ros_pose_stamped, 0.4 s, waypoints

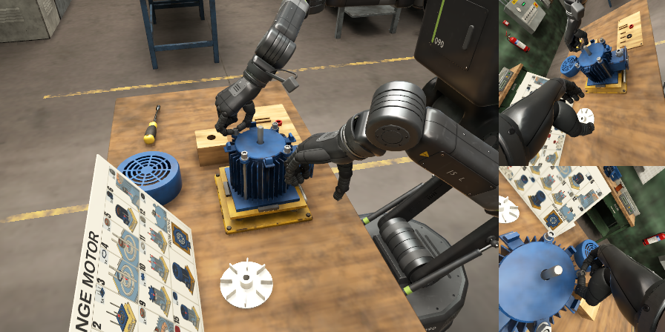R 610 6 182, 4 -12 -99, 96 28 0, 2, tips 16 34 106, 18 58 108, 7 45 63, -10 43 56, -22 42 51. L 498 288 243, 0 0 -100, -57 82 0, 59, tips 15 -10 125, 21 -84 126, 4 -84 125, -13 -85 122, -28 -87 109. Base. Camera 720 755 702, -15 -76 -64, -98 20 -1
right_pose: {position: {x: 0.6104, y: 0.0063, z: 0.1819}, orientation: {x: 0.599, y: 0.798, z: -0.036, w: 0.050}}
right_gripper: {position: 0.0022}
right_thumb: {thumb_x: 0.0163, thumb_y: 0.0342, thumb_z: 0.1058}
right_index: {index_x: 0.0182, index_y: 0.0581, index_z: 0.1081}
right_middle: {middle_x: 0.0066, middle_y: 0.0448, middle_z: 0.0631}
right_ring: {ring_x: -0.0096, ring_y: 0.0426, ring_z: 0.0560}
right_little: {little_x: -0.0219, little_y: 0.0417, little_z: 0.0507}
left_pose: {position: {x: 0.4977, y: 0.2885, z: 0.2429}, orientation: {x: 0.299, y: -0.954, z: 0.001, w: 0.000}}
left_gripper: {position: 0.0594}
left_thumb: {thumb_x: 0.0149, thumb_y: -0.0098, thumb_z: 0.1246}
left_index: {index_x: 0.0208, index_y: -0.0841, index_z: 0.1257}
left_middle: {middle_x: 0.0040, middle_y: -0.0842, middle_z: 0.1254}
left_ring: {ring_x: -0.0127, ring_y: -0.0851, ring_z: 0.1215}
left_little: {little_x: -0.0278, little_y: -0.0872, little_z: 0.1088}
base: {forward: 0.0000, left: 0.0000, turn_left: 0.000}

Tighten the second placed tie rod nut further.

right_pose: {position: {x: 0.6094, y: 0.0045, z: 0.1808}, orientation: {x: 0.622, y: 0.780, z: -0.041, w: 0.049}}
right_gripper: {position: 0.0000}
right_thumb: {thumb_x: 0.0193, thumb_y: 0.0477, thumb_z: 0.0988}
right_index: {index_x: 0.0212, index_y: 0.0426, index_z: 0.0986}
right_middle: {middle_x: 0.0066, middle_y: 0.0446, middle_z: 0.0632}
right_ring: {ring_x: -0.0102, ring_y: 0.0432, ring_z: 0.0559}
right_little: {little_x: -0.0216, little_y: 0.0417, little_z: 0.0506}
left_pose: {position: {x: 0.4974, y: 0.2886, z: 0.2430}, orientation: {x: 0.299, y: -0.954, z: 0.002, w: 0.000}}
left_gripper: {position: 0.0596}
left_thumb: {thumb_x: 0.0150, thumb_y: -0.0095, thumb_z: 0.1246}
left_middle: {middle_x: 0.0044, middle_y: -0.0842, middle_z: 0.1254}
left_ring: {ring_x: -0.0128, ring_y: -0.0852, ring_z: 0.1216}
